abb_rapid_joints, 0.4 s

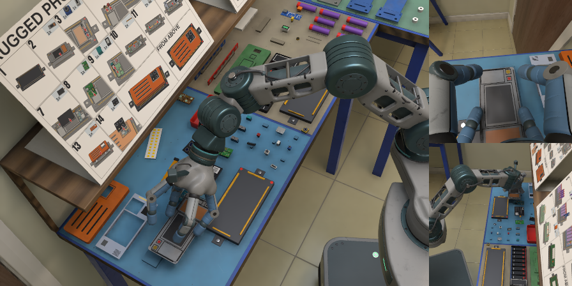R joints 76 -80 40 76 -41 27 111, 646 76 83, 37 61 -70, 35 -79 -50, 88, tips 0 -50 158, 50 0 157, 0 57 158, -57 0 158. Torso joints 483. Base. Camera 434 551 1061, 12 -58 -81, -99 -10 -8
MoveAbsJ [76.1,-79.8,39.9,75.6,-40.7,27.3,111.1], vmax, fine, tool0;
g_MoveTo 88.2;
Set_thumb [0.0,-50.2,157.5];
Set_index [49.7,0.0,157.3];
Set_middle [0.0,57.0,158.1];
Set_ring [-57.0,0.0,158.1];
Set_torso [483.4];
Set_base [0.0,0.0,0.0];

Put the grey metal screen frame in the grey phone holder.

MoveAbsJ [93.0,-88.7,30.0,92.5,-44.4,25.5,103.1], vmax, fine, tool0;
g_MoveTo 72.9;
Set_thumb [0.0,-49.6,157.9];
Set_middle [0.0,19.4,147.6];
Set_ring [-19.4,0.0,148.1];
